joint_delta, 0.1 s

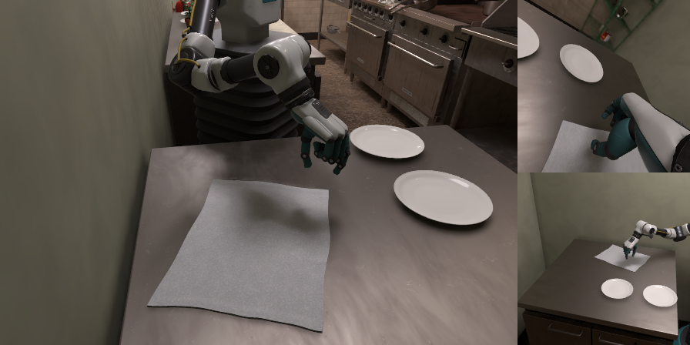R joints 20 45 93 46 -74 -8, 515 -470 106, 1 -7 -100, 99 16 0, 29, tips 15 16 124, 16 76 125, 6 44 74, -10 40 66, -21 39 60. Torso joints 431. Camera 766 -1051 487, -48 69 -54, 82 58 0

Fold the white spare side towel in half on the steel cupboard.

R564485359524538343492t500505500i500496500m500500500r500500500l500500500
